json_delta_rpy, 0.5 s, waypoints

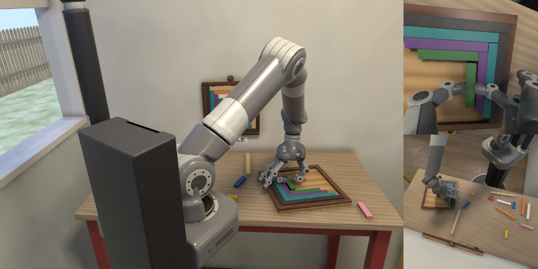R 606 -11 883, -15 -5 -99, -73 68 8, 12, tips 0 -20 158, 30 105 171, 0 16 160, -30 111 168. Base. Camera -383 -481 1573, 66 63 -40, 67 -74 -6

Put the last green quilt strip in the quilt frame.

{"arm": {"position": {"x": -7.3, "y": 0.3, "z": -2.6}, "rotation": {"roll": 0.0, "pitch": -0.1, "yaw": 0.0}, "grip": 0.00, "thumb": {"thumb_x": 0.0, "thumb_y": 2.8, "thumb_z": -1.7}, "index": {"index_x": 0.0, "index_y": -0.3, "index_z": 0.2}, "middle": {"middle_x": 0.0, "middle_y": -3.4, "middle_z": -2.3}, "ring": {"ring_x": 0.0, "ring_y": 2.9, "ring_z": -2.2}}, "base": {"forward": 0.3, "left": 0.0, "turn_left": 0.0}}
